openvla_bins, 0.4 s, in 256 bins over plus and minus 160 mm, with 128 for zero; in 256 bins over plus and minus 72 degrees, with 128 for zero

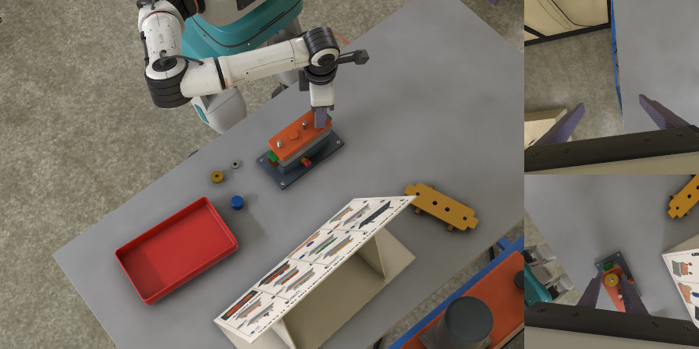R 128 -137 1752, 5 43 90, 5 90 -44, 41. L 595 -454 1853, 6 44 90, -76 61 -24, 128. Base. Camera 2562, -6 -43 -90

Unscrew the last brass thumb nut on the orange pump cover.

129 128 128 133 163 202 82 128 128 128 128 128 128 255 128 128 128
